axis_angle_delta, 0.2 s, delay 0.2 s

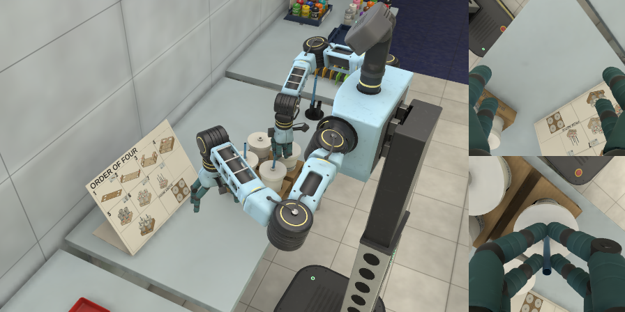R 307 3 218, 1 0 -100, -68 74 0, 0, tips 18 -6 130, 19 7 131, -19 10 131, -19 -11 131. L 320 402 334, 0 0 -100, 64 77 0, 105, tips 18 60 131, 19 -60 131, -19 -60 131, -19 61 131. Base. Camera -219 1170 1325, 39 -64 -66, -85 -53 0

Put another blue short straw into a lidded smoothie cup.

right position: 0.0 0.0 -0.1; gripper: 0.8; thumb: 0.0 -0.9 0.1; index: 0.0 0.8 0.0; middle: 0.0 0.5 0.0; ring: 0.0 -0.5 0.0
left gripper: 10.4; index: 0.0 0.0 0.0; middle: 0.0 0.0 0.0; ring: 0.0 0.0 0.0
base: 0.0 0.0 0.0
